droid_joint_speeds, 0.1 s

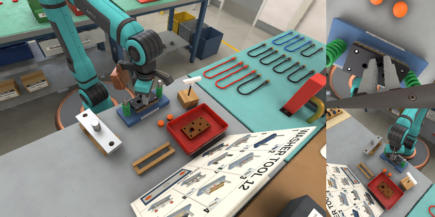R joints -18 -14 117 0 76 151, 489 141 73, 0 0 -100, 74 -68 0, 12. Camera 892 -63 575, -51 37 -77, 52 85 6

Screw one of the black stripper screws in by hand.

[0.00, 0.00, 0.00, 0.00, 0.00, 0.00, 0.92]
